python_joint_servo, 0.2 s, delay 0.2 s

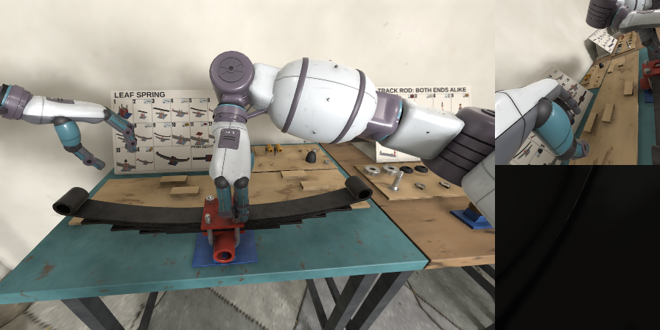R joints 129 30 -79 105 135 -101 -85, 547 -4 121, -4 1 -100, -98 19 4, 0, tips 22 49 153, 35 63 155, 8 54 150. L joints -23 106 70 110 116 -46 -20, 719 298 169, 17 -20 -97, -63 73 -26, 57, tips 21 -19 153, 30 -97 155, 6 -96 155. Torso joints 270. Base. Head -4 31. Camera 271 -6 392, 85 -6 -52, -7 -100 0
right.servo_j([2.244, 0.516, -1.377, 1.830, 2.358, -1.760, -1.489])
right.gripper.move(0.000)
right.move_thumb(0.022, 0.049, 0.153)
right.move_index(0.035, 0.063, 0.155)
right.move_middle(0.008, 0.054, 0.150)
left.servo_j([-0.395, 1.841, 1.219, 1.927, 2.033, -0.803, -0.347])
left.gripper.move(0.057)
left.move_thumb(0.021, -0.019, 0.153)
left.move_index(0.030, -0.097, 0.155)
left.move_middle(0.006, -0.096, 0.155)
torso.move(0.270)
base.move(0.000, 0.000, 0.000)
head.move(-0.070, 0.542)

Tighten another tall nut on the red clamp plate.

right.servo_j([2.245, 0.518, -1.375, 1.847, 2.353, -1.756, -1.485])
right.move_thumb(0.022, 0.046, 0.154)
right.move_index(0.035, 0.066, 0.155)
right.move_middle(0.007, 0.063, 0.153)
left.servo_j([-0.393, 1.840, 1.220, 1.929, 2.032, -0.804, -0.345])
